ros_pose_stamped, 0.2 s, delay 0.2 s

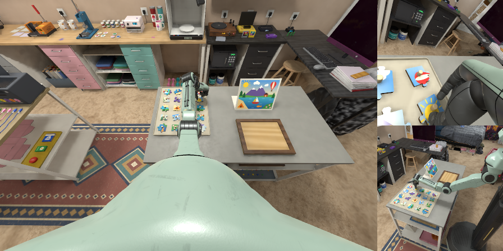R 828 -98 43, 0 0 -100, 61 -79 0, 16, tips 20 32 149, 20 81 150, 8 53 90, -14 48 79. Base. Head 0 57. Camera 99 -18 755, 54 1 -84, 0 -100 -1
pose: {position: {x: 0.8277, y: -0.0984, z: 0.0431}, orientation: {x: -0.946, y: -0.324, z: -0.001, w: 0.002}}
gripper: {position: 0.0158}
thumb: {thumb_x: 0.0197, thumb_y: 0.0318, thumb_z: 0.1486}
index: {index_x: 0.0201, index_y: 0.0809, index_z: 0.1502}
middle: {middle_x: 0.0079, middle_y: 0.0526, middle_z: 0.0898}
ring: {ring_x: -0.0138, ring_y: 0.0485, ring_z: 0.0793}
base: {forward: 0.0000, left: 0.0000, turn_left: 0.000}
head: {pan: 0.000, tilt: 1.000}

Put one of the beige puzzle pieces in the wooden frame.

pose: {position: {x: 0.8275, y: -0.0983, z: 0.0379}, orientation: {x: -0.946, y: -0.324, z: -0.001, w: 0.002}}
gripper: {position: 0.0156}
thumb: {thumb_x: 0.0197, thumb_y: 0.0315, thumb_z: 0.1492}
index: {index_x: 0.0206, index_y: 0.0803, index_z: 0.1495}
middle: {middle_x: 0.0077, middle_y: 0.0525, middle_z: 0.0900}
ring: {ring_x: -0.0131, ring_y: 0.0485, ring_z: 0.0787}
base: {forward: -0.0001, left: 0.0000, turn_left: 0.000}
